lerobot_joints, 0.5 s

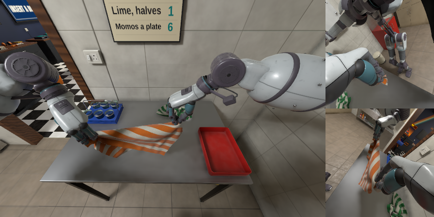R joints 102 58 -80 132 97 -60 -8, 477 -68 1146, 1 0 -100, 15 99 0, 0, tips 24 53 151, 34 68 154, 6 65 153. L joints 72 77 -47 130 126 -90 -72, 385 282 1145, 1 0 -100, 58 82 0, 0, tips 19 -46 154, 30 -62 155, 5 -60 154. Torso joints 522. Base. Head 0 43. Camera 166 -1 1501, 73 0 -68, 0 -100 0
{"right_j1.pos": 102.2, "right_j2.pos": 57.8, "right_j3.pos": -79.6, "right_j4.pos": 132.0, "right_j5.pos": 97.0, "right_j6.pos": -59.6, "right_j7.pos": -8.2, "right_grip.pos": 0, "right_thumb_x.pos": 23.6, "right_thumb_y.pos": 53.2, "right_thumb_z.pos": 150.9, "right_index_x.pos": 34.3, "right_index_y.pos": 67.5, "right_index_z.pos": 154.4, "right_middle_x.pos": 5.9, "right_middle_y.pos": 64.6, "right_middle_z.pos": 152.9, "left_j1.pos": 72.3, "left_j2.pos": 77.3, "left_j3.pos": -47.2, "left_j4.pos": 129.7, "left_j5.pos": 125.8, "left_j6.pos": -90.5, "left_j7.pos": -71.9, "left_grip.pos": 0, "left_thumb_x.pos": 18.9, "left_thumb_y.pos": -46.0, "left_thumb_z.pos": 154.0, "left_index_x.pos": 30.3, "left_index_y.pos": -61.7, "left_index_z.pos": 154.7, "left_middle_x.pos": 4.6, "left_middle_y.pos": -60.5, "left_middle_z.pos": 153.7, "t1.pos": 521.9, "forward.pos": 0.0, "left.pos": 0.0, "turn_left.pos": 0.0, "pan.pos": 0.0, "tilt.pos": 43.0}

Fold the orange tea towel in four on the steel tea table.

{"right_j1.pos": 101.5, "right_j2.pos": 57.4, "right_j3.pos": -80.0, "right_j4.pos": 131.4, "right_j5.pos": 96.6, "right_j6.pos": -59.4, "right_j7.pos": -8.6, "right_grip.pos": 0, "right_thumb_x.pos": 25.7, "right_thumb_y.pos": 78.1, "right_thumb_z.pos": 139.7, "right_index_x.pos": 29.4, "right_index_y.pos": 48.1, "right_index_z.pos": 145.6, "right_middle_x.pos": 6.5, "right_middle_y.pos": 57.2, "right_middle_z.pos": 149.2, "left_j1.pos": 71.7, "left_j2.pos": 77.1, "left_j3.pos": -47.5, "left_j4.pos": 129.2, "left_j5.pos": 125.2, "left_j6.pos": -90.2, "left_j7.pos": -72.4, "left_grip.pos": 0, "left_thumb_x.pos": 25.6, "left_thumb_y.pos": -82.1, "left_thumb_z.pos": 138.6, "left_index_x.pos": 28.1, "left_index_y.pos": -38.7, "left_index_z.pos": 143.6, "left_middle_x.pos": 6.6, "left_middle_y.pos": -50.6, "left_middle_z.pos": 148.3, "t1.pos": 521.8, "forward.pos": 0.0, "left.pos": 0.1, "turn_left.pos": 0.0, "pan.pos": 0.0, "tilt.pos": 43.0}
